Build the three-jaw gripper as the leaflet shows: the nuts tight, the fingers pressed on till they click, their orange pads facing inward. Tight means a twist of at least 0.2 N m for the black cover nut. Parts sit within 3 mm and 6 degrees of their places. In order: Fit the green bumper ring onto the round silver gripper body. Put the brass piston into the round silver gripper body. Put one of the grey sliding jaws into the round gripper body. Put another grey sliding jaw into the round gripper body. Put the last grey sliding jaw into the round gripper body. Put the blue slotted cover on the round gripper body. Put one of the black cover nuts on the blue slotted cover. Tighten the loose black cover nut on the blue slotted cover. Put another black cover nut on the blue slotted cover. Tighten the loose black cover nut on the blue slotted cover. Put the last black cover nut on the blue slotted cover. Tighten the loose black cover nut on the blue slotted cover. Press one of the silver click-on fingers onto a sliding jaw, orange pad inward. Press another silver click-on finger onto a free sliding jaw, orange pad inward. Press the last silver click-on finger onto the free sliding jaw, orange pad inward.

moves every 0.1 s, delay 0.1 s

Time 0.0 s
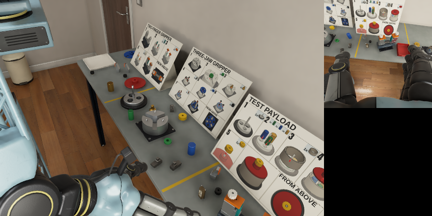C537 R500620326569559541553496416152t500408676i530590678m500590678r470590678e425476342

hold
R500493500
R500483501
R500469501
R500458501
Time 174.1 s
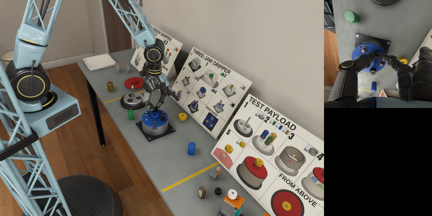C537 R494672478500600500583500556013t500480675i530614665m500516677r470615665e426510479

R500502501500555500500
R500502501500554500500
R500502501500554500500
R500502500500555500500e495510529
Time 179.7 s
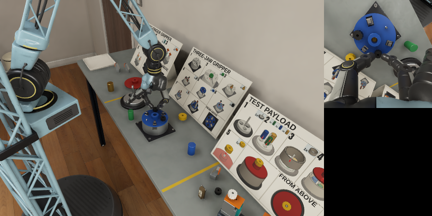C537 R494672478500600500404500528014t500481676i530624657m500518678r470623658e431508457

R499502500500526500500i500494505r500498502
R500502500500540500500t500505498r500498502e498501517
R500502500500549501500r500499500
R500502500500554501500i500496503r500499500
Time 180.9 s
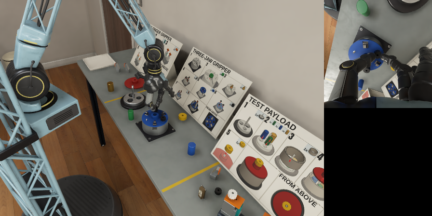C537 R494672478501600500560500580011t500481676i530614666m500516677r470613666e427509476

R500503500500555500500
R500502501500555500500
R500503501500555500500
R500503501500555500500e497508527
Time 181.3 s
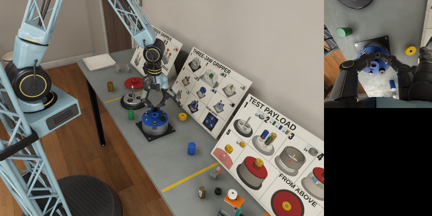C537 R494672477500600500599500515011t500481675i530613666m500516677r470613666e425511484

R500503501500554500500
R500503501500554500500
R500503500500555500500
R500503500500555500500e495512530
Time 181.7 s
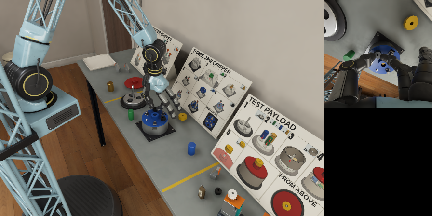C537 R494672477500600500587500450011t500481675i530613666m500516677r470613666e423513494

R500503500500554499500
R500503501500554499500
R500503500500553500500
R501503500500553500500
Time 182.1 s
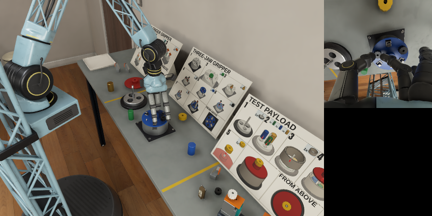C537 R494672477500600501519501402011t500481675i530613666m500516677r470613666e421518505

R501503500499552500500e497520535
R500503499499552500500
R501503499499551500500m500496499
R501503499500550500500
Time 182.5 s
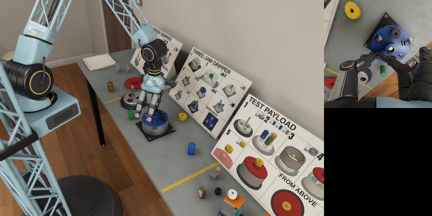C537 R494672478500600500449500414010t500481675i530613666m500515677r470613666e419525518

R501503499500545500500e497522527
R500503499499537500500
R500503499499523500500
hold
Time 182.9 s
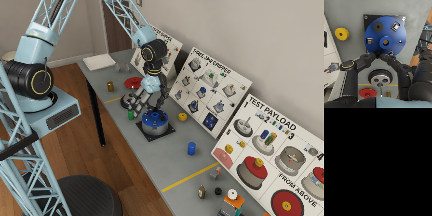C537 R494672478500600500410500456010t500481675i530613666m500515677r470613666e417533528

hold
hold
R500500499t500504499m500497500
R500497499500498500500t500501500m500499500
R500497499500487500500t500499500m500501500
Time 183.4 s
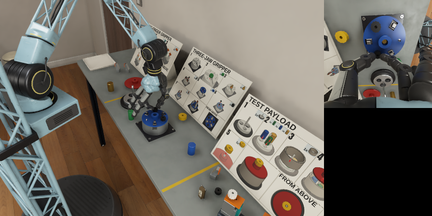C537 R494672478500600500409500459010t500482675i530613666m500515677r470613666e416534529

R501498499500473500500
R501499500500461500500t500498500m500502500
R501499500500454500500t500495500i500504497m500505500r500504497e503481476
R500499500500451500500t500494501i500507494m500506501r500508494
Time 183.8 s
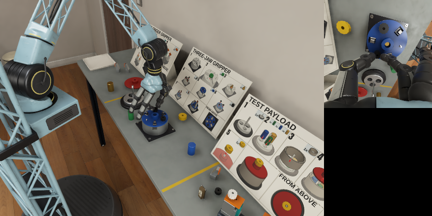C537 R494671477500600500428500431012t500481675i530613666m500516677r470613666e417529523

R500500500500450500500i500509493r500509493
R500500500500450500500i500507494m500503501r500507495
R500499500501449500500r500504497
R500499501501449500500t500499500i500502498r500502498e504485472
